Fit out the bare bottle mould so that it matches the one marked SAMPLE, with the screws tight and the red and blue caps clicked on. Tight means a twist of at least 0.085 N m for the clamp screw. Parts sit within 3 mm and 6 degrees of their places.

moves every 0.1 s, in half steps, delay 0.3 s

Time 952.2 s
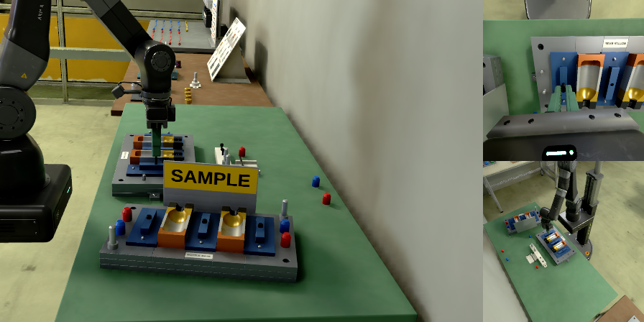C522 R453619550500600497481503598009e402484542

R499510498503500501500
R499508498
hold
hold
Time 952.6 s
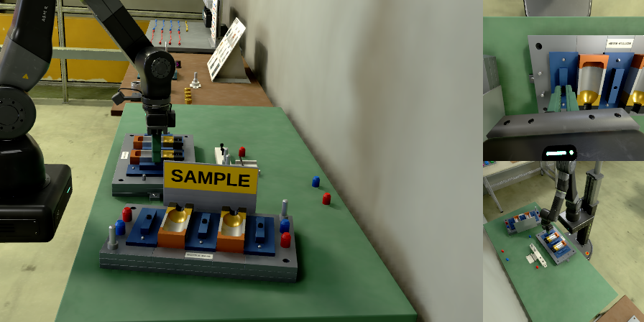C522 R453622550500600498481502598009e405485544

R499506498500550500500
R499506498500600500500
R499506498501618502500
R499506498501620502500
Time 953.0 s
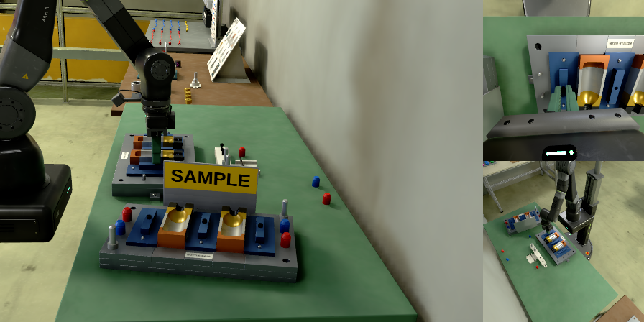C522 R453623550500600499481501598009e406485544

R498506501500622500500
R498506501500622500500
R498504501500620500500
R498504501501620502500
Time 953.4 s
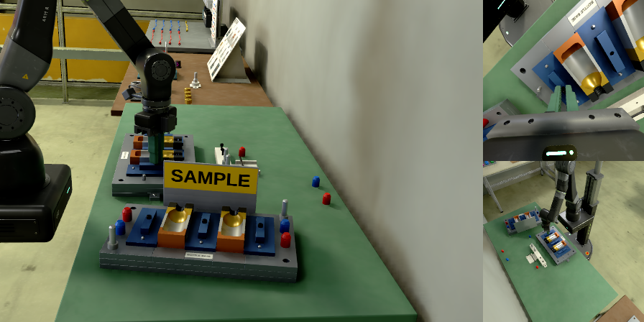C522 R453623550499600500556501583009e406485544

R498504501501622502500
R498504501500622500500
R498504501500622500500
R498504501501622502500
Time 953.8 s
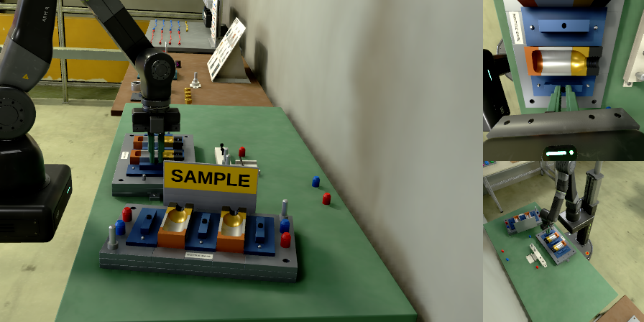C522 R453623549499600501600501498009e406485544

R498506501501620502500
R498506501500620500500
R498506501500622500500
R500506500502622499500
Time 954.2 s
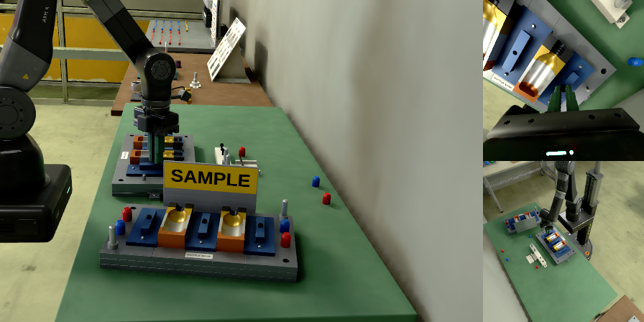C522 R452623549500600501569501428009e406485544

R500506500502622499500
R500506500500622500500
R500506500501620502500
R500506500500620500500
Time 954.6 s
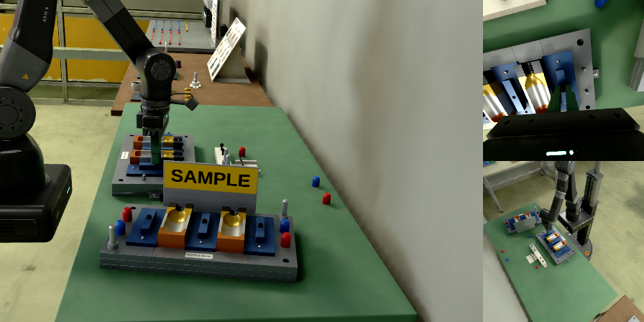C522 R452623550501600501488501401009e406485544

R500506500500622500500
R500506500500622500500
R500506500500622500500
R500506500500620500500
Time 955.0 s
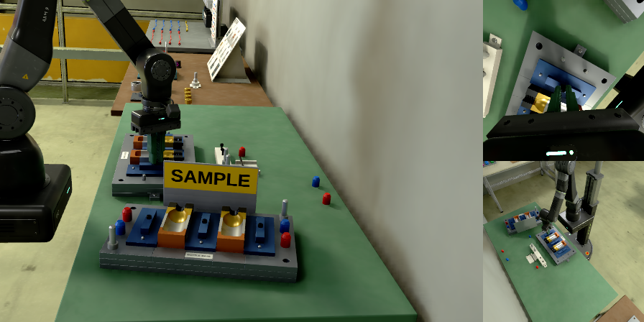C522 R452623550501600500415501447008e406485544

R499506498500620500500
R499506498500614500514
R499506498500574500507
hold
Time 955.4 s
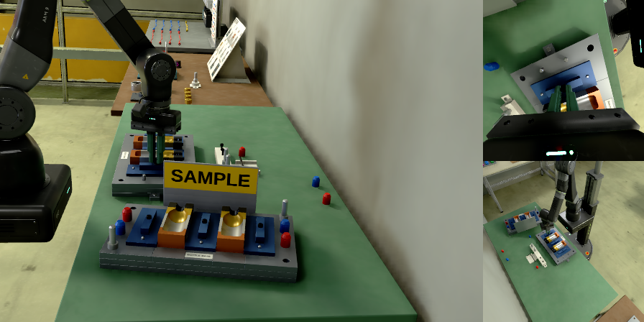C522 R453623551500600499409501542008e406485544

hold
hold
hold
R497498499500492500500
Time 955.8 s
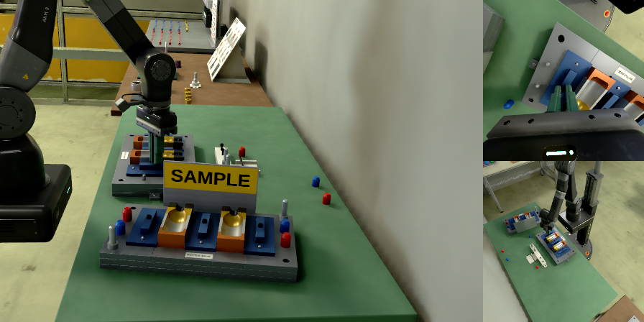C522 R453624550500600499436501576017e407486544

R498498501500454500500
R500498500502412499500
R500498500502390499500
R499498498500386500500
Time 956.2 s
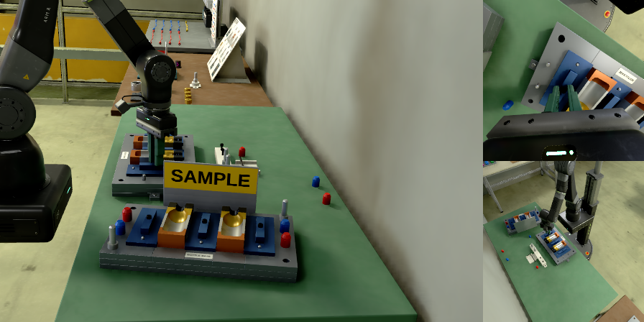C522 R453624550500600499434501575015e407485544

R499498498499386498500
R499498498500386500500
R500498500500386500500
R500500500500386500500
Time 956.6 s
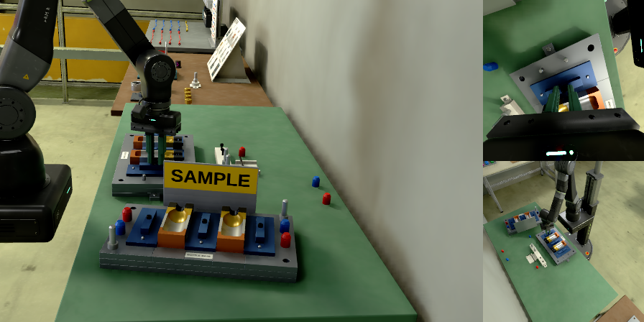C522 R452624550501600500401501511015e406485544

R500500500500386500500
R499500498500386500500
R499498498500386500500
R499498498500386500500
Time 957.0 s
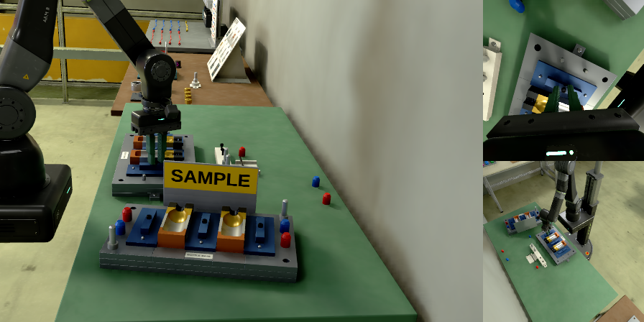C522 R452624550501600500426501433015e406485544

R498498501500386500500
R498500501500386500500
R497500499500386500500
R499500498500386500500
